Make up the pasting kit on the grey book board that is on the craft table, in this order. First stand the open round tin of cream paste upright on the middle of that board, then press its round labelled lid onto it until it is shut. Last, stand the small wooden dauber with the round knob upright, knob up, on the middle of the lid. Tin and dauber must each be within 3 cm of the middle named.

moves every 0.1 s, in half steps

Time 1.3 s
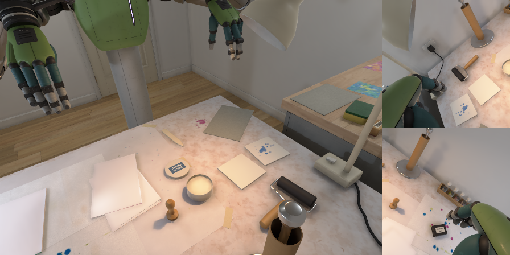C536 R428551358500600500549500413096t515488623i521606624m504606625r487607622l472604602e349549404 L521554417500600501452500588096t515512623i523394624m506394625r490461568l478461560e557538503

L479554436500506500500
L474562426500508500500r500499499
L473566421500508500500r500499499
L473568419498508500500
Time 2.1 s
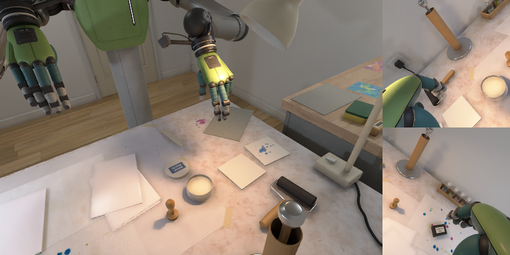C536 R428551358500600500549500413096t515488623i521606624m504606625r487607622l472604602e349549404 L509583383500600501462499593096t515512623i523394624m506394625r490460566l478461559e542553480

L473566419498508500500e457516450
L473566421498508500500
L475568420498508500500
L476572426498508500500
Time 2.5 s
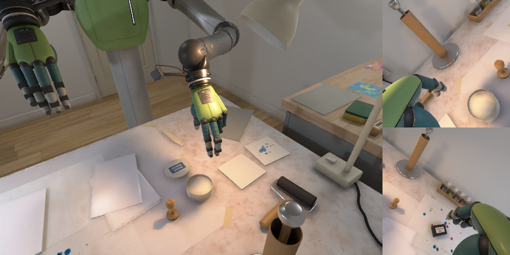C536 R428551358500600500549500413096t515488623i521606624m504606625r487607622l472604602e349549404 L504597366500600501468499595096t515512623i523394624m506394625r490460566l478461559e531556469

L479574434498508500500
L483574449498506500500
L487566464496504499500
L493556477
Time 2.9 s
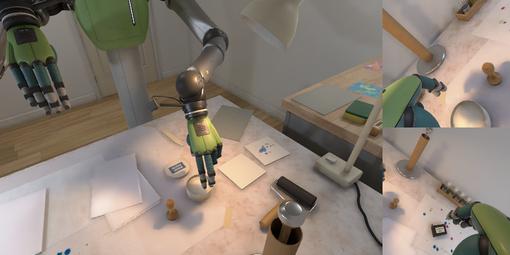C536 R428551358500600500549500413096t515488623i521606624m504606625r487607622l472604602e349549404 L500613356500600501472499596096t515512623i523394624m506394625r490460566l478461559e520560462

L498544486498500500500
L499528492
L498512498
hold
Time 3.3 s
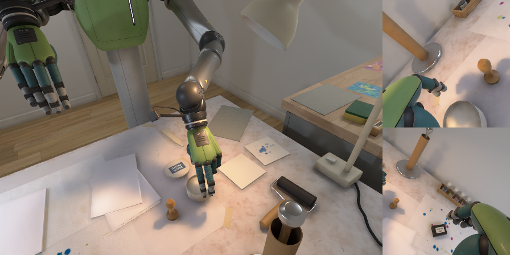C536 R428551358500600500549500413096t515488623i521606624m504606625r487607622l472604602e349549404 L500618355500600500472500596096t515512623i523394624m506394625r490460566l478461559e517561460

hold
L500502500i500502501
L498514500t500495501i500507501m500505500
L496526499
L498536500t500496501m500505500
